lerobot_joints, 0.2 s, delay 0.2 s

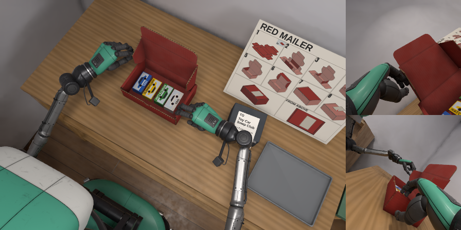R joints 47 41 -35 82 125 -68 -80, 539 -108 65, 6 64 -76, 6 76 65, 46, tips 15 17 124, 24 78 125, 6 77 125, -10 40 66, -22 39 60. L joints 17 12 -1 117 46 -32 -27, 611 151 155, 76 -33 -56, -51 22 -83, 2, tips 15 -38 124, 23 -55 125, 6 -56 125, -10 -40 66, -21 -39 59. Torso joints 182. Base. Camera 234 -216 960, 30 16 -94, 49 -87 2
{"right_j1.pos": 47.0, "right_j2.pos": 41.3, "right_j3.pos": -35.0, "right_j4.pos": 81.7, "right_j5.pos": 125.1, "right_j6.pos": -67.5, "right_j7.pos": -80.3, "right_grip.pos": 48, "right_thumb_x.pos": 14.8, "right_thumb_y.pos": 17.0, "right_thumb_z.pos": 124.5, "right_index_x.pos": 23.9, "right_index_y.pos": 78.2, "right_index_z.pos": 125.5, "right_middle_x.pos": 6.1, "right_middle_y.pos": 77.0, "right_middle_z.pos": 125.0, "right_ring_x.pos": -9.7, "right_ring_y.pos": 40.4, "right_ring_z.pos": 66.2, "right_little_x.pos": -21.6, "right_little_y.pos": 38.6, "right_little_z.pos": 59.6, "left_j1.pos": 16.9, "left_j2.pos": 12.5, "left_j3.pos": -1.0, "left_j4.pos": 116.6, "left_j5.pos": 46.3, "left_j6.pos": -31.7, "left_j7.pos": -26.5, "left_grip.pos": 2, "left_thumb_x.pos": 14.7, "left_thumb_y.pos": -38.0, "left_thumb_z.pos": 124.1, "left_index_x.pos": 23.5, "left_index_y.pos": -54.6, "left_index_z.pos": 125.2, "left_middle_x.pos": 6.1, "left_middle_y.pos": -55.8, "left_middle_z.pos": 125.0, "left_ring_x.pos": -9.7, "left_ring_y.pos": -39.9, "left_ring_z.pos": 65.8, "left_little_x.pos": -21.3, "left_little_y.pos": -39.1, "left_little_z.pos": 59.4, "t1.pos": 181.7, "forward.pos": 0.0, "left.pos": 0.0, "turn_left.pos": 0.0}

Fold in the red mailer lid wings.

{"right_j1.pos": 47.2, "right_j2.pos": 41.0, "right_j3.pos": -36.2, "right_j4.pos": 80.5, "right_j5.pos": 123.3, "right_j6.pos": -67.4, "right_j7.pos": -80.3, "right_grip.pos": 32, "right_thumb_x.pos": 14.8, "right_thumb_y.pos": 17.0, "right_thumb_z.pos": 124.5, "right_index_x.pos": 22.9, "right_index_y.pos": 63.4, "right_index_z.pos": 123.5, "right_middle_x.pos": 6.2, "right_middle_y.pos": 67.4, "right_middle_z.pos": 123.7, "right_ring_x.pos": -9.7, "right_ring_y.pos": 40.4, "right_ring_z.pos": 65.4, "right_little_x.pos": -21.4, "right_little_y.pos": 38.6, "right_little_z.pos": 59.6, "left_j1.pos": 26.1, "left_j2.pos": 15.2, "left_j3.pos": -7.0, "left_j4.pos": 107.9, "left_j5.pos": 51.7, "left_j6.pos": -30.6, "left_j7.pos": -28.3, "left_grip.pos": 3, "left_thumb_x.pos": 14.7, "left_thumb_y.pos": -37.8, "left_thumb_z.pos": 124.2, "left_index_x.pos": 23.6, "left_index_y.pos": -55.9, "left_index_z.pos": 126.1, "left_middle_x.pos": 6.4, "left_middle_y.pos": -56.4, "left_middle_z.pos": 124.9, "left_ring_x.pos": -9.7, "left_ring_y.pos": -39.9, "left_ring_z.pos": 65.8, "left_little_x.pos": -21.0, "left_little_y.pos": -39.3, "left_little_z.pos": 59.7, "t1.pos": 180.7, "forward.pos": 0.0, "left.pos": 0.0, "turn_left.pos": 0.0}
